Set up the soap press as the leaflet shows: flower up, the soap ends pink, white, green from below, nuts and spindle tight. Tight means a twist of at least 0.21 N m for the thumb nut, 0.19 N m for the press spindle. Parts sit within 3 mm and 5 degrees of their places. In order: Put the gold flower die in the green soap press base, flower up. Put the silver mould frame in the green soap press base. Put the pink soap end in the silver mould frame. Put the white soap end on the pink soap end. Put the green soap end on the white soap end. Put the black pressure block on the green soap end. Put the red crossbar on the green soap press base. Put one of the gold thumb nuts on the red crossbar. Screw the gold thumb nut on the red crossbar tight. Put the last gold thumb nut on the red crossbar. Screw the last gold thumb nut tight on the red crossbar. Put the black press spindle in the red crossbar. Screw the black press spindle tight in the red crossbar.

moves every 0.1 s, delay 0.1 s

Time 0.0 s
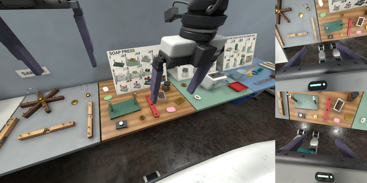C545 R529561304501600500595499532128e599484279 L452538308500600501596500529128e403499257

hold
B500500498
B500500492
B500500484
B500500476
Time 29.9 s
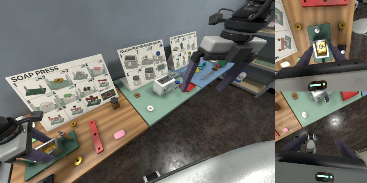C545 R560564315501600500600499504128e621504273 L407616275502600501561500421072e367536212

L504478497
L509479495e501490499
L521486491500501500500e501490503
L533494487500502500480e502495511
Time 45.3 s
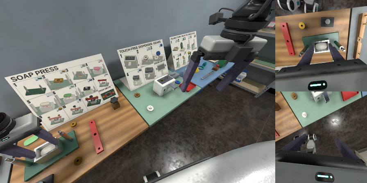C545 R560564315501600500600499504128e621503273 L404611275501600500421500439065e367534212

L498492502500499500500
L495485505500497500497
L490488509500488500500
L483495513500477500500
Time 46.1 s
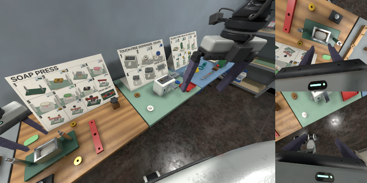C545 R560564316501600500600499504128e621504273 L392607282501600500471500404059e368533213

L473504507500461500500
L474504507500461500497
L474506506500462501500
L473507507500462501500e500500501
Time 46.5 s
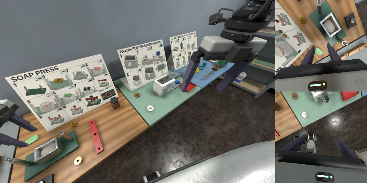C545 R560564315501600500600499504128e621504273 L381610284501600500530500405053e367535213

L472509507500465501500e501497505
L473512507500470501500e501499507
L480514506500482501500e500505504
L490515503501494500500e500504503
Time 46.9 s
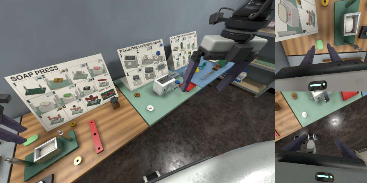C545 R560564315501600500600499504128e621503273 L371615288501600500567499426053e368535215

L496510501501499500500e500502501
hold
hold
hold
L500506499500500500497
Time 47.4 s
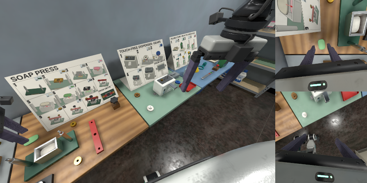C545 R560564315501600500600499504128e621503273 L370617288501600501568500427053e368535215

L501513498
L500516498
L500515499500499500500
L500514500
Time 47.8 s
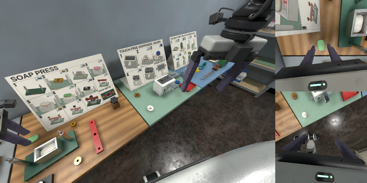C545 R560564315501600500600499504128e621503273 L370622287501600500568500427051e368537216

L500512500500500501497
L499507500
L500503500
hold
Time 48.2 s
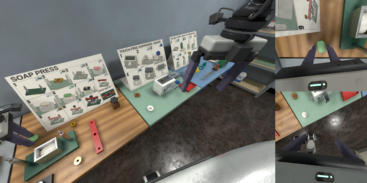C545 R560564315501600500600499504128e621503273 L370626287500600500569500427047e368538217

hold
L500500500500500499497
hold
L500500500500500500497
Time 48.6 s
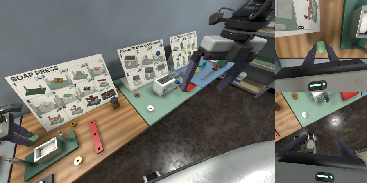C545 R560564315501600500600499504128e621503273 L370627287501600500569500427044e368538216

hold
L500500500500500500497
hold
L500500500500500500497
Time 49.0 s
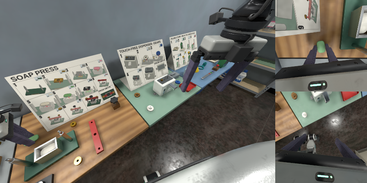C545 R560564315501600500600499504128e621503273 L370627287501600500569500427038e368538216

hold
L500500500500500500497
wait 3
L500490499
L503479498
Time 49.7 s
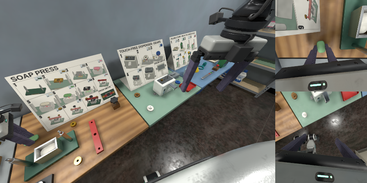C545 R560564315501600500600499504128e621503273 L370626287501600500569500427035e368538216

L514473494500501500500
L526473490500502500500
L536472487500503500500
L542472486499503500500e500491493
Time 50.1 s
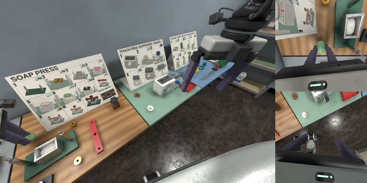C545 R560564315501600500600499504128e621503273 L378614284500600501567501426035e367535211

L546478484499504500500e501491498
L548486484499504499500
L543493485499503499500
L535499488499503499500
